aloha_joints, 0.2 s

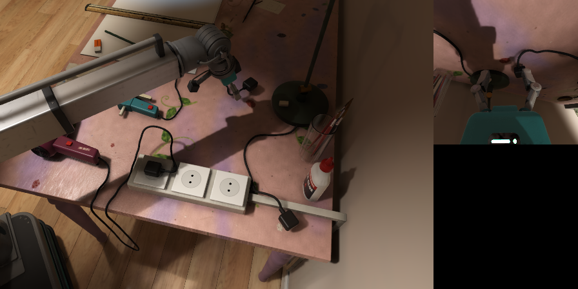R joints -90 233 233 -2 -72 5, 49 1008 94, 3 31 -95, -100 8 -1, 54. Torso joints 539. Camera 537 642 761, -45 29 -85, 53 85 1
[-1.579, 0.233, 0.233, -0.038, -1.251, 0.091, 0.77, 0.539]

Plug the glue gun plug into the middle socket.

[-1.587, 0.250, 0.250, 0.005, -1.155, -0.030, 0.77, 0.539]
